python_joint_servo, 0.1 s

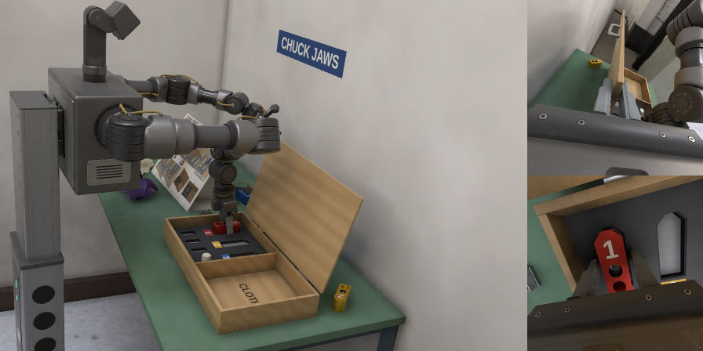R joints 90 7 -117 103 -65 -15 11, 478 -76 51, 16 -2 -99, -10 -100 0, 49. L joints 86 17 -92 62 -21 51 -96, 643 -47 323, -15 -96 -25, -96 8 26, 13. Torso joints 827. Base. Camera -341 -1518 880, 51 78 -35, 85 -51 12
right.servo_j([1.579, 0.117, -2.049, 1.803, -1.136, -0.261, 0.195])
right.gripper.move(0.049)
left.servo_j([1.502, 0.303, -1.599, 1.085, -0.374, 0.887, -1.679])
left.gripper.move(0.013)
torso.move(0.827)
base.move(0.000, 0.000, 0.000)

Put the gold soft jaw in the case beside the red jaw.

right.servo_j([1.587, 0.118, -2.045, 1.811, -1.141, -0.256, 0.201])
left.servo_j([1.502, 0.304, -1.599, 1.087, -0.374, 0.885, -1.679])
base.move(0.000, 0.000, -0.001)
